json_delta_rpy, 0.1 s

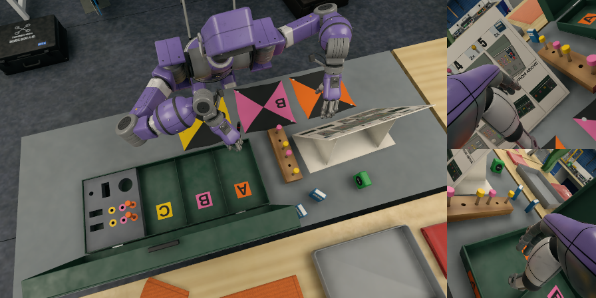R 447 -47 152, 0 -1 -100, 82 57 0, 40, tips 15 19 124, 23 74 125, 6 74 125, -10 40 66. L 380 359 152, 0 0 -100, -98 17 0, 96, tips 15 12 123, 21 -106 124, 4 -106 125, -13 -107 122. Base. Camera 815 -153 1022, -37 8 -93, 26 97 -2

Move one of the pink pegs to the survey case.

{"right": {"position": {"x": -6.5, "y": 20.8, "z": -0.9}, "rotation": {"roll": 0.3, "pitch": -0.1, "yaw": 3.4}}}
